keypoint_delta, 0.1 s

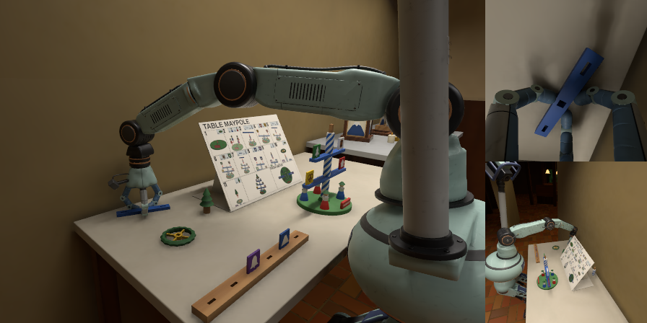R -300 395 833, 0 100 0, -40 0 91, 26, tips 0 -24 131, 17 11 131, -17 11 131. Base. Camera 393, 1 26 96, 100 -2 0

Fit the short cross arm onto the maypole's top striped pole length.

R506494498493500514505500487t500505499i498497499m502497499 B500500500
